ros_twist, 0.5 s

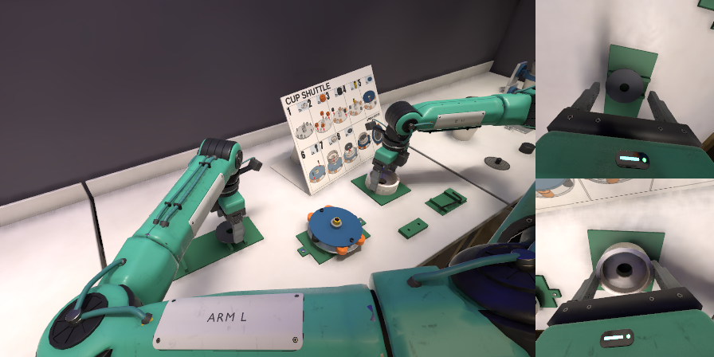R 527 -158 892, 0 0 -100, 26 -97 0, 93. L 562 335 910, 0 0 -100, -100 -5 0, 90. Base. Camera 80 485 1471, 68 -36 -64, -47 -88 0

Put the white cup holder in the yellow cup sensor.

right_twist: {linear: {x: -0.005, y: 0.003, z: 0.040}, angular: {x: 0.00, y: 0.01, z: 0.00}}
right_gripper: {position: 0.083}
left_twist: {linear: {x: 0.000, y: 0.000, z: 0.000}, angular: {x: 0.00, y: 0.00, z: 0.00}}
left_gripper: {position: 0.090}
cmd_vel: {linear: {x: 0.000, y: 0.000}, angular: {z: 0.000}}
